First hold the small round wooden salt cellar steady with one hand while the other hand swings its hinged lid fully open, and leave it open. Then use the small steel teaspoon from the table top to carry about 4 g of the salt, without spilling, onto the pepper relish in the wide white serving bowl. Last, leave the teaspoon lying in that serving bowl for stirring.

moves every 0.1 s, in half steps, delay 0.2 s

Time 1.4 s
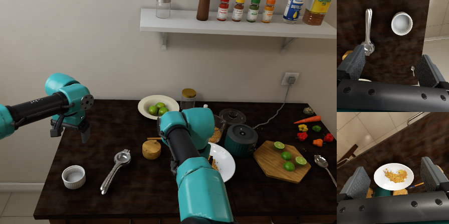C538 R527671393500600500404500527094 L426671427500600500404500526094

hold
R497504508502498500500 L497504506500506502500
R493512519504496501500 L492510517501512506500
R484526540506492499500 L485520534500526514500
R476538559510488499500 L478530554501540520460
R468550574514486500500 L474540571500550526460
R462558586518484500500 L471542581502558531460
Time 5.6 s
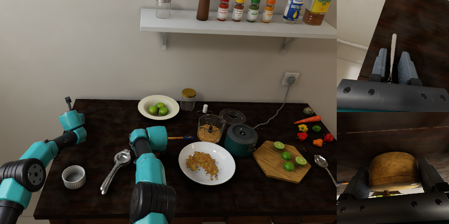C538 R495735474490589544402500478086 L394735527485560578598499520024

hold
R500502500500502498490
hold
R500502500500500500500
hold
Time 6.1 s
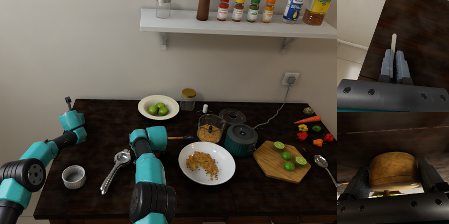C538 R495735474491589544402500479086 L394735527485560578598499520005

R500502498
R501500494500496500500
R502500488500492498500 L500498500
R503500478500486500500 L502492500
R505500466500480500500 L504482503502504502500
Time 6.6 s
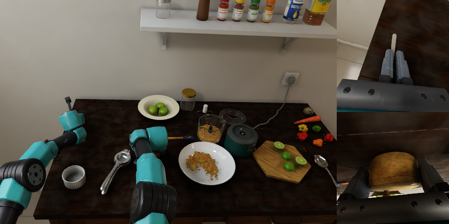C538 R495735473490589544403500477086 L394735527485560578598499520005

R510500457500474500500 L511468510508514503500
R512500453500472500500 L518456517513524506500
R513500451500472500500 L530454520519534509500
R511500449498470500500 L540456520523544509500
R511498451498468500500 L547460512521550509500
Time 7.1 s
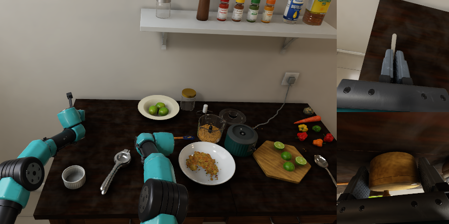C538 R497735463480589541410500457086 L397727530493554584600502507005

R511498449500468500500 L552464501519554511500
R511498449500470500500 L554470489517554510500
R513498451500470500500 L551478479515554510500
R511498451500470500500 L551486469511556512500
R509498451500470500500 L552494459509556511500
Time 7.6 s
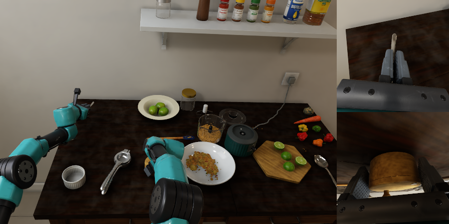C538 R500735449470589534426500433086 L410718530529540587592515463005

R511500451498468500500 L548502448505556511500
R513500451498468500500 L545506440503556510500
R510500455500472500500 L536514430501556510500
R507500463500476500500 L531520421496556512500
R506500475500484500500 L522522414492556511500
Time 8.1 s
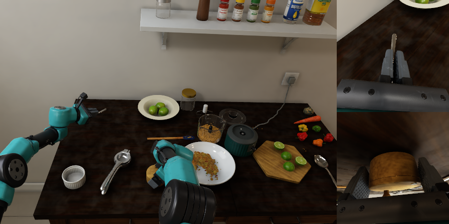C538 R503735435461589523449500414086 L424717517565540565559527424005

R504498482500490500500 L515522409490556511500
L505524404488556511500
R500500498 L496530398484556512500
R500500500 L484530399482552514500
L476526398480552513500
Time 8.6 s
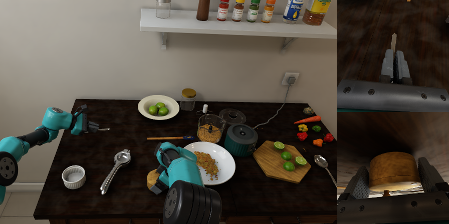C538 R504735430459589519459500409086 L428723493583551523512524404005

L468522399476550511500
L464518408476546511500
L469512429483534510500
L480506455487522506500
L489504476494512503500
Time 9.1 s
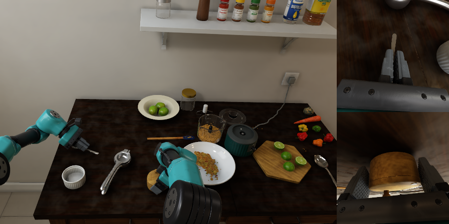C538 R504735430459589519459500409086 L421729468577559477467505406005

L495502493498504502500
hold
hold
L500506500
L500514500
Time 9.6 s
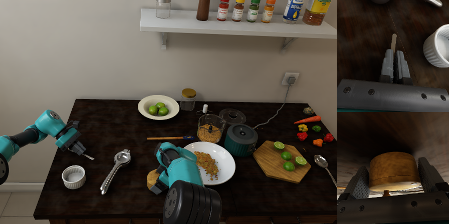C538 R504735430459589519459500409086 L419730463574560469461500408005

L500520500
L500522500
L498516500
L498510500
hold
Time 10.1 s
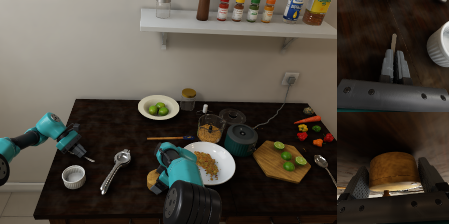C538 R504735430459589519459500409086 L419734463574560469461500408005

R500500500500500500514 L500502500500500500519
hold
hold
hold
R500500500 L500498502
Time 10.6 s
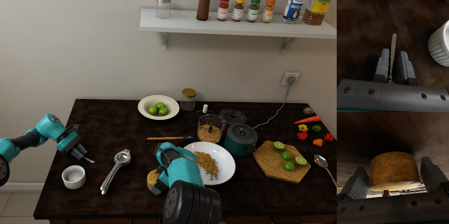C538 R504735430459589519459500409094 L418735463574560469461500408022

R500498500 L500490502
R502494498 L500480500
R508482497 L508468497500500498500
R515468496 L523460497501498494500
R517454494501502504500 L549454497504496488500
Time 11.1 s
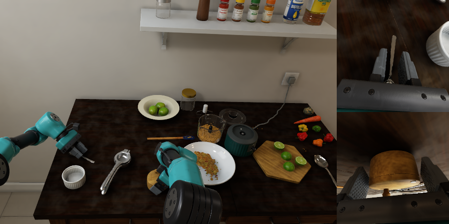C538 R505734430459589519459500409094 L418732463574560469461500408024

R513448496503504508460 L573454496506494483540
R503446505506512517460 L598456495507490477540
R492448517509518525460 L608460493508488475540
R485452524512520532460 L617462486507484477540
R480458528512520532460 L618468478505480478540
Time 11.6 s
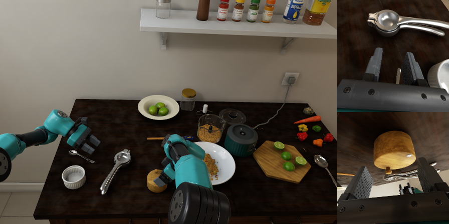C538 R507721430452584525453499412079 L437720462584549476467510406043

R487470520509518525467 L615474471500478482536
R494482513505512519500 L618480466498474486500
R497490506 L611490455495470491500
R498498502502502502500 L597504443490468497500
L578522430487470506500
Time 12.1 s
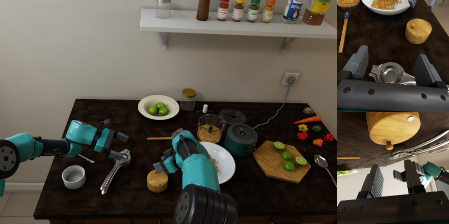C538 R504712435439569539441493419036 L469713455594535495489516402088

L559536421486472514500
L542544417485476518500
L527546421485480520500
L514534441488486516500
L507520461492492511500
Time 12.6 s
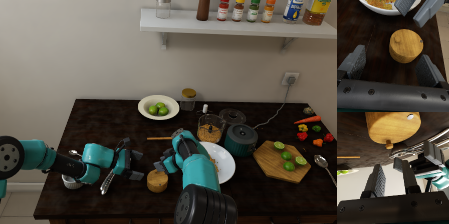C538 R504712435439569539441494420033 L486721436589544514514504401092

L503508480
hold
L500502500
hold
R500500502
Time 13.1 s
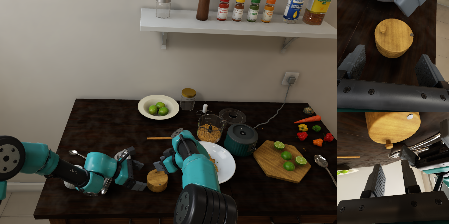C538 R504712435439569539441494420033 L488725428585550516519500402092

R495508503 L508506501
R489518505 L518516502500502502500
R485530508502502500500 L530528504
R480534511504502501500 L538536503500504502500
R482532514 L538534503
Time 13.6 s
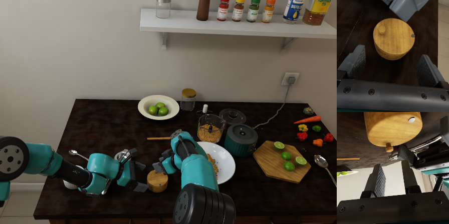C538 R502715436439569540440494420033 L491727429585551515518500402092

R484528512 L532526504
R491518507 L522516503500500500500
R495512503 L512510502
L506502503
hold
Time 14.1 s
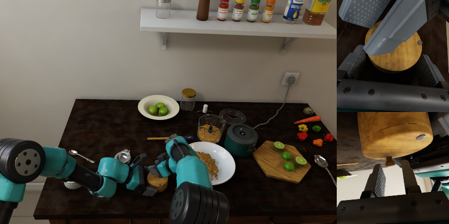C538 R498722439440568541440495420033 L499735429584552514516500401092

hold
L500500500500500500484
hold
hold
hold
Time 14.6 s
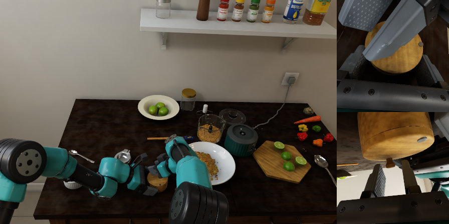C538 R498723439440568541440495420033 L499735430584552514516500401085

hold
R500500500500500500487
L500500500500500500490
hold
hold
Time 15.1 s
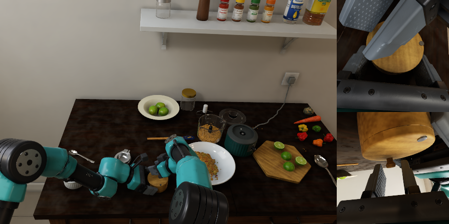C538 R498723439440568541440495420027 L499735430584552514516500401083

R502500500500504500500
R506500501498510498500
R512502502495518495500
R518504504491526493500
R522502503491530493500
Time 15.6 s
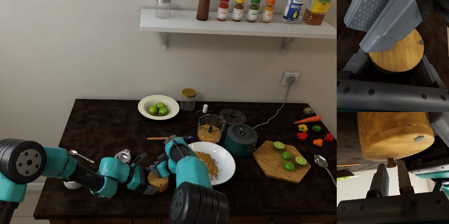C538 R499723439443569543436495424020 L499735430584552514516500401082

R524500503491534493500
R524500501489534492500
R522502501487534492500
R523502497487536494500
R521502495489534494500
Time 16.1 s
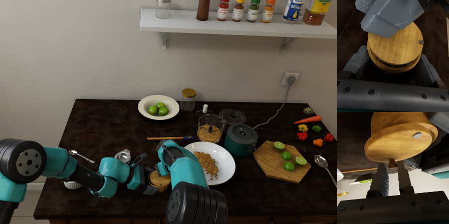C538 R505723440462577550416493447020 L499735430584552514516500401082

R521500493489534494500
R521502493486534496500
R523504491486534496500
R524504489486536498500
R522502487488536498500
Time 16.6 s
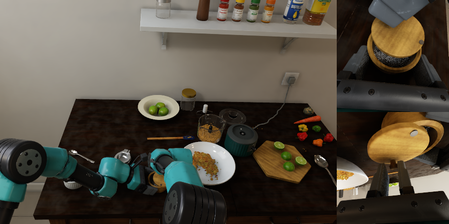C538 R511724438482585550403493477020 L499735430585552514516500401082

R520502485488534498500
R518502484486536500500
R516502484486536500500
R517502482488534500500
R515502480488534502500
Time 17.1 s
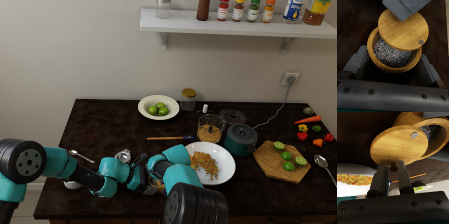C538 R517724434498591542401493511020 L499735430584552514516500401082

R513502480487534504500
R509502479487534504500
R507502477487534504500
R505502476487534504500
R503504476487536504500
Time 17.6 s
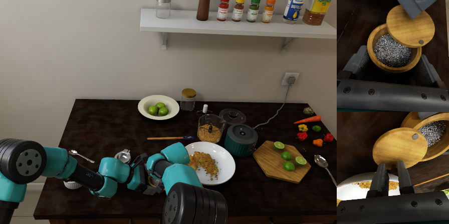C538 R521725429507595530410493543020 L499735430584552514516500401082

R501504476487534506500
R501504476487534506500
R501502478489534507500
R499502480489534509500
R499502480489534509500
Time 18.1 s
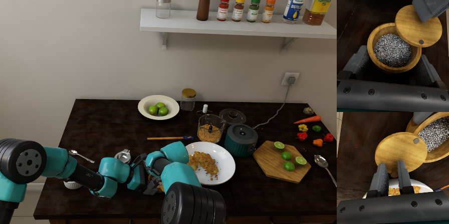C538 R521726422510598515429496571020 L499735430584552514516500401082

R497504479491534509500
R495502479491534509500
R493502479490534511500
R493502481492534511500
R493500481492534511500
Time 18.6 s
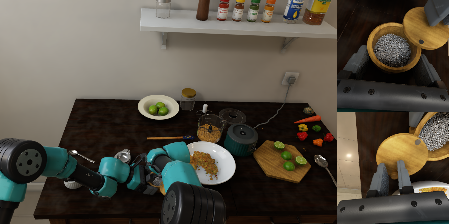C538 R520726416504600504456498590020 L499735430584552514516500401082

R491500481492534511500
R488500482494534511500
R488500486494532511500
R487498488494528511500
R487498488495526509500
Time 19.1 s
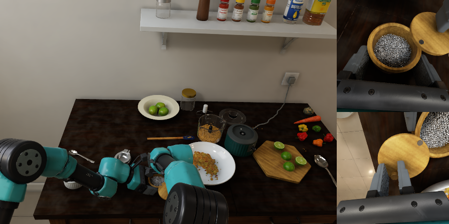C538 R518726411494600498487501599020 L499735430584552514516500401082

R489498488497522508500
R491500491497516506500
R495500493499510504500
hold
hold
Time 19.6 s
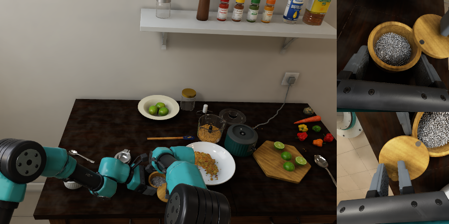C538 R515726409486599497508504600020 L499735429585552512514500401081

hold
hold
L499500504500496500504
L500500500500500500500
hold
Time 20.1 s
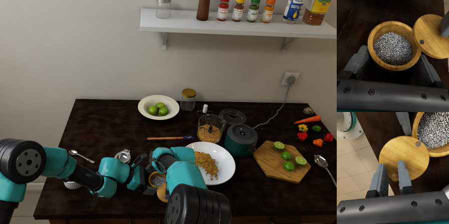C538 R515726409485599497508504600021 L499735429585552512514500401081

hold
hold
L500500502500498500514
L500500502500498500510
L500500500500500500500
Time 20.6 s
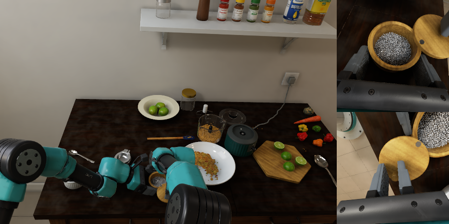C538 R515726408485599497508504600020 L499735429585552512514500401085

hold
hold
L500500502500498500500
R500500500500500500510 L497500504
L490498501500498500500
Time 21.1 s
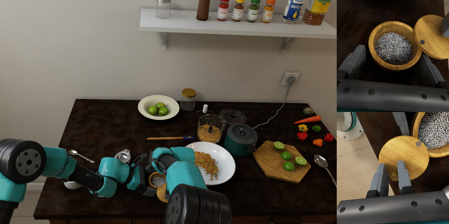C538 R515726408485599497508504600020 L499735429585552512515500401091

R500498500 L482494498
R502490500 L472484496
R500480502 L460474495
R491470507500500502500 L447462487500500498500
R475464517501502504500 L438450479501500494500
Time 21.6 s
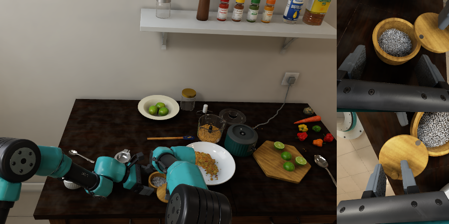C538 R515725408485599497508504600030 L494732429585552514516500401091

R450462529503506508500 L427442472502498488500
R426464540504508513494 L420440467502498484500
R410470552506508517500 L412440466502500484500
R399476561505510519500 L406440463502500482500
R395482560505510519500 L408444463502498482500
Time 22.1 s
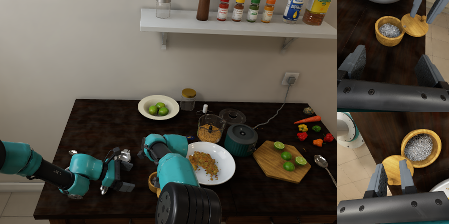C538 R502715416478597501512502599024 L475718422589543516517500401091

R395484558507510519500 L410444463502498482500
R391488562507510521500 L408440461502500482500
R391492562507512521500 L406440461502500482500
R393502562507512521500 L406440465502500482500
R392510564507512521500 L404440465502500482500
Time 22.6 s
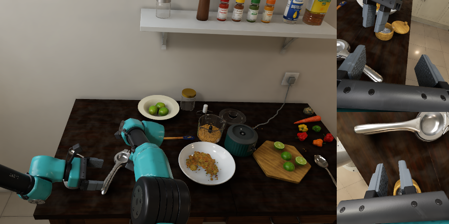C538 R473711432461592508522500598024 L450702411594528518519500402091

R392518566507510521500 L412446466502500482500
R395520562507510519500 L426452468502500484500
R397528560507510519500 L447466477501500490500
R399530557509512519500 L466480483501500494500
R406532554507510519500 L483490492501500496500
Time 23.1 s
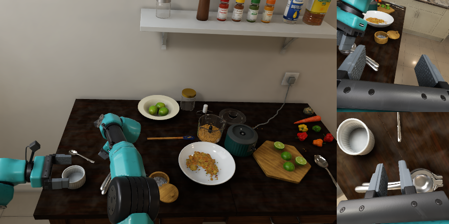C538 R443714449446582518531500595024 L427687401597513520520500402091

R417528549506510517500
R444522537505508511500
R460514525505504509500
R482506512
R495504505
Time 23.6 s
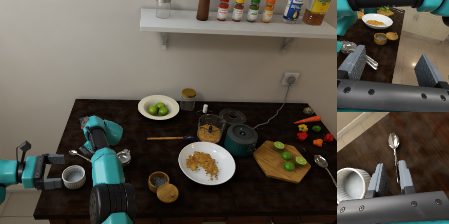C538 R422721461437573526539500592024 L424685400597511520520500402091

hold
hold
R500508500
R497518504
R495532505
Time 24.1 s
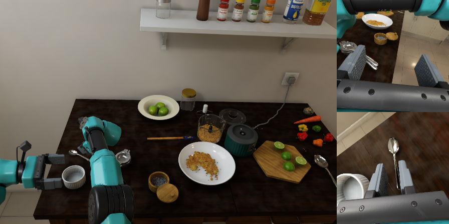C538 R420722462436572527539500592024 L424685400597510520520500402091

R493540505
R493540505
R493538505
R497530504
R498526500
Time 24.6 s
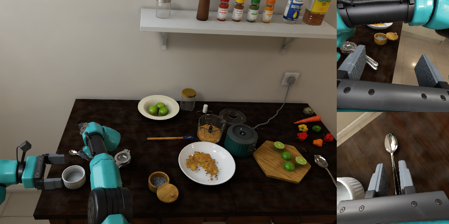C538 R419731463436572527539500592024 L424685400597510520520500402091

R500516500
R500510500
hold
R500502500500502500476
hold
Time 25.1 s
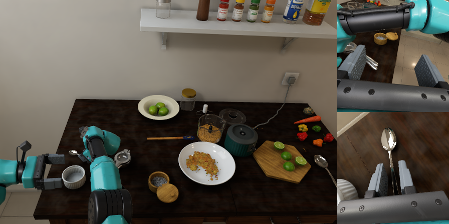C538 R418736463436572527539500592024 L424685400597510520520500402091

hold
hold
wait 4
R500498500
R500492500
R502482500
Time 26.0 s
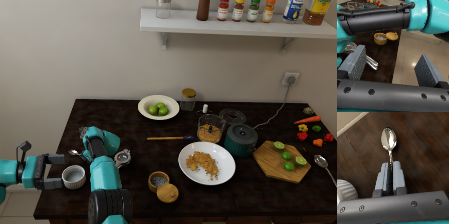C538 R418736464436572528540500592007 L424685400597510520520500402091

R512468498499496496500
R525456491499494492500
R549450484500490488500
R572450476498486484500
R589456468497482479500
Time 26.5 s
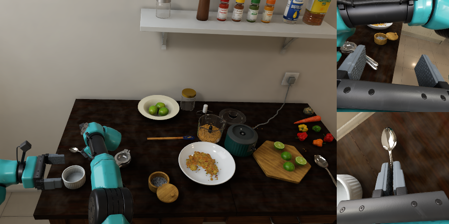C538 R421730463438574526538499593007 L424685400597510520520500402091

R600458463497480477500
R604462464497480475500
R608460462498478473500
R612466465498478473500
R610472467498478473500
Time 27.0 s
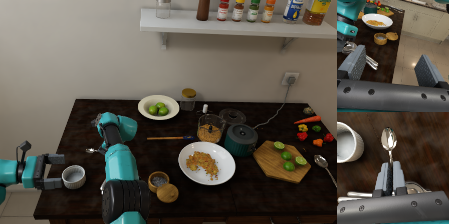C538 R445717455449584516522494597007 L424685400597510520520500402091

R614478463498478473500
R617484460498478473500
R618488462498476471500
R622490464498476471500
R616498465498478473500
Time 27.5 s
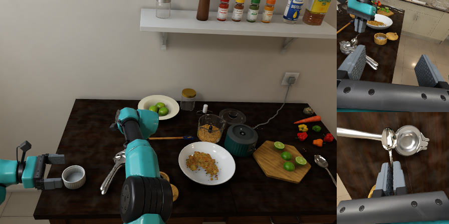C538 R476710445469595507500493600007 L424685400597510520520500402091

R618502466498478471500
R605506470498480473500
R595510473497482477500
R571508480498486484500
R546506486499490490500
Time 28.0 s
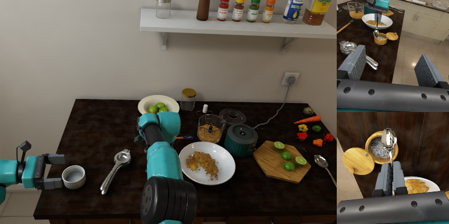C538 R508709436493600501477497597007 L424685400597510520520500402091

R521502493
R506502499500500498500
hold
hold
R498508500500500498500
